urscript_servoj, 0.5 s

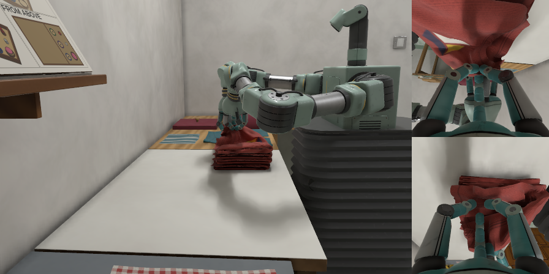R joints 94 25 -85 102 134 -113 -35, 473 -63 106, -1 7 -100, -87 49 4, 21, tips 0 -17 147, 15 9 147, -19 10 148. L joints 83 34 -69 112 122 -84 -43, 460 2 151, 3 -62 -79, 82 47 -34, 2, tips 0 7 148, 9 -6 148, -7 -7 148. Torso joints 237. Base. Camera 494 1299 368, 5 -98 -20, -100 -5 -2
servoj([1.6472, 0.4335, -1.4750, 1.7848, 2.3318, -1.9736, -0.6181]) # right
rq_move(217) # right
set_thumb([0.000, -0.017, 0.147]) # right
set_index([0.015, 0.009, 0.147]) # right
set_middle([-0.019, 0.010, 0.148]) # right
servoj([1.4465, 0.5913, -1.2007, 1.9480, 2.1219, -1.4639, -0.7576]) # left
rq_move(251) # left
set_thumb([0.000, 0.007, 0.148]) # left
set_index([0.009, -0.006, 0.148]) # left
set_middle([-0.007, -0.007, 0.148]) # left
set_torso([0.237])
set_base([0.000, 0.000, 0.0000])

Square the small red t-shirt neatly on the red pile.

servoj([1.6675, 0.4400, -1.4954, 1.8226, 2.3309, -1.9911, -0.6119]) # right
rq_move(209) # right
set_index([0.015, 0.008, 0.147]) # right
set_middle([-0.020, 0.019, 0.148]) # right
servoj([1.4524, 0.5768, -1.2038, 1.9279, 2.1194, -1.4626, -0.7514]) # left
rq_move(202) # left
set_thumb([0.000, -0.019, 0.131]) # left
set_index([-0.021, 0.012, 0.123]) # left
set_middle([0.022, 0.013, 0.122]) # left
